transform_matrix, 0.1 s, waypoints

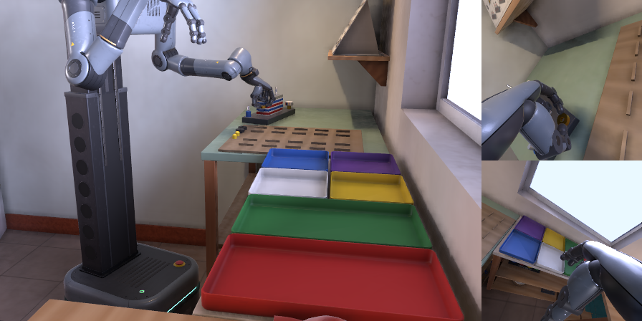R 453 -247 1162, 0 0 -100, 100 0 0, 96, tips 17 -13 122, 29 106 123, 6 107 125, -18 107 121. L 381 394 875, 0 0 -100, -38 -93 0, 8, tips 17 -29 107, 25 -61 109, 6 -45 66, -13 -42 58. Base. Camera 1195 -1297 1198, -46 85 -28, 88 48 0
right matrix: 0.000 1.000 0.000 0.453 1.000 0.000 0.000 -0.247 0.000 0.000 -1.000 1.162; gripper: 0.096; thumb: 0.017 -0.013 0.122; index: 0.029 0.106 0.123; middle: 0.006 0.107 0.125; ring: -0.018 0.107 0.121
left matrix: 0.926 -0.378 0.000 0.381 -0.378 -0.926 0.001 0.394 0.000 -0.001 -1.000 0.875; gripper: 0.008; thumb: 0.017 -0.029 0.107; index: 0.025 -0.061 0.109; middle: 0.006 -0.045 0.066; ring: -0.013 -0.042 0.058
base: 0.000 0.000 0.000

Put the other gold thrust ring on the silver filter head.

right matrix: 0.000 1.000 0.000 0.454 1.000 0.000 0.000 -0.247 0.000 0.000 -1.000 1.161
left matrix: 0.926 -0.377 0.000 0.406 -0.377 -0.926 0.002 0.453 -0.001 -0.002 -1.000 0.915; gripper: 0.000; thumb: 0.018 -0.032 0.106; index: 0.025 -0.057 0.107
